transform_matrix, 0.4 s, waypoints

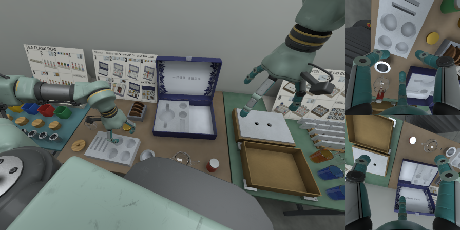R 440 -104 412, 0 0 -100, 0 100 0, 142, tips 0 -82 147, 71 41 147, -71 41 147. L 298 359 151, 0 0 -100, 50 86 0, 64, tips 0 40 146, 35 -20 147, -35 -20 147. Base. Head 22 52. Camera 95 30 690, 56 23 -79, 37 -93 0
right matrix: -1.000 0.001 -0.003 0.440 0.001 1.000 0.000 -0.104 0.003 0.000 -1.000 0.412; gripper: 0.142; thumb: 0.000 -0.082 0.147; index: 0.071 0.041 0.147; middle: -0.071 0.041 0.147
left matrix: -0.865 0.502 0.001 0.298 0.502 0.865 -0.001 0.359 -0.001 0.000 -1.000 0.151; gripper: 0.064; thumb: 0.000 0.040 0.146; index: 0.035 -0.020 0.147; middle: -0.035 -0.020 0.147
base: 0.000 0.000 0.000
head: 0.380 0.915

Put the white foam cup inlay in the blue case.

right matrix: -1.000 0.001 -0.002 0.441 0.001 1.000 0.000 -0.105 0.002 0.000 -1.000 0.412
left matrix: -0.821 0.572 0.000 0.268 0.572 0.821 -0.001 0.390 -0.001 -0.001 -1.000 0.149; middle: -0.034 -0.020 0.146
head: 0.382 0.914
